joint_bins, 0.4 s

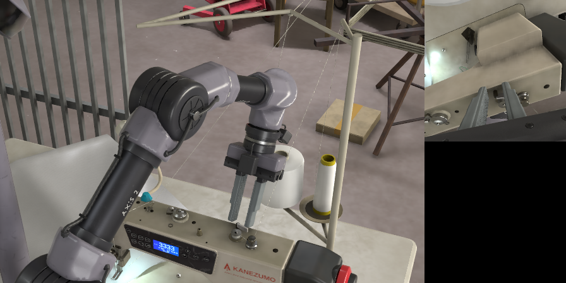R joints -28 43 76 -38 106 139, 426 193 240, -36 -28 -89, 61 -80 0, 26. Torso joints 126. Camera -38 -756 1182, 32 75 -58, 92 -39 0

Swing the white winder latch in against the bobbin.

128 126 132 129 125 129 60 128
